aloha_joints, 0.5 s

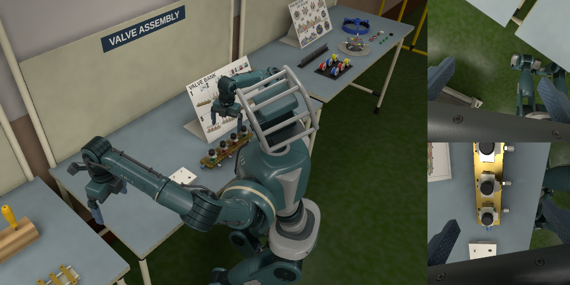R joints 103 68 -76 133 113 -106 163, 297 -250 1008, -1 0 -100, -100 8 1, 110. L joints -9 136 20 78 134 -103 5, 395 427 1188, 0 0 -100, 0 -100 0, 110. Torso joints 317. Base. Camera -145 960 2039, 29 -69 -66, -92 -38 0
[-0.162, 2.378, 0.341, 1.353, 2.344, -1.800, 0.090, 1.00, 1.805, 1.192, -1.318, 2.325, 1.976, -1.850, 2.852, 1.00, 0.317, 0.000, 0.000, 0.000]

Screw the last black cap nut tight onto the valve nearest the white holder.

done
